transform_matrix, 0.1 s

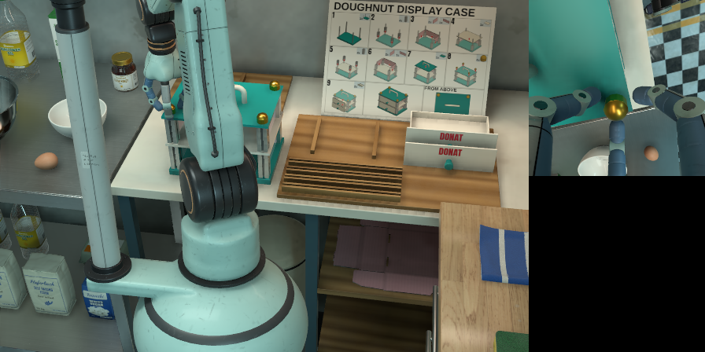R 338 200 184, 0 1 -100, -69 72 1, 39, tips 0 -27 146, 24 14 147, -24 14 147. Base. Camera -1022 -283 1088, 77 15 -61, 17 -99 -3
matrix: -0.722 -0.692 -0.003 0.338 -0.692 0.722 0.006 0.200 -0.002 0.006 -1.000 0.184; gripper: 0.039; thumb: 0.000 -0.027 0.146; index: 0.024 0.014 0.147; middle: -0.024 0.014 0.147
base: 0.000 0.000 0.000

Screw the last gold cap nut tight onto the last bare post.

matrix: -0.345 -0.938 -0.006 0.338 -0.938 0.345 0.004 0.200 -0.002 0.006 -1.000 0.185; gripper: 0.038; index: 0.023 0.013 0.146
